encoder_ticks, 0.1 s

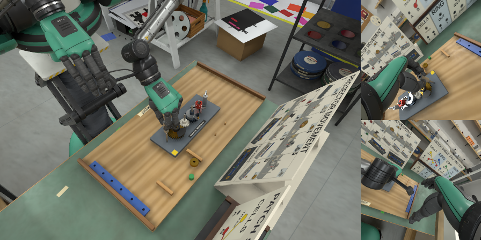R joints 99 44 -59 124 -106 108 -110, 418 -106 325, 0 0 -100, 100 0 0, 96, tips 15 -12 123, 21 106 124, 4 106 125, -13 107 122, -28 104 102. L joints 109 26 -107 104 58 -71 86, 531 12 126, 4 2 -100, -100 0 -4, 7, tips 15 -36 124, 24 -57 125, 7 -58 125, -10 -43 56, -22 -42 51. Torso joints 276. Base. Camera 875 -282 724, -43 44 -79, 71 70 1
3176,2553,1379,3453,839,3274,797,96,15,-12,123,21,106,124,4,106,125,-13,107,122,-28,104,102,3283,2345,827,3228,2711,1243,3031,7,15,-36,124,24,-57,125,7,-58,125,-10,-43,56,-22,-42,51,276,0,0,2048

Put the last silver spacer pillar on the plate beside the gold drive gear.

3176,2554,1378,3453,838,3274,796,96,15,-12,123,21,106,124,4,106,125,-13,107,122,-28,104,102,3258,2340,815,3224,2681,1254,3047,0,15,-46,121,23,-52,124,6,-53,123,-10,-42,56,-22,-42,50,276,0,0,2048
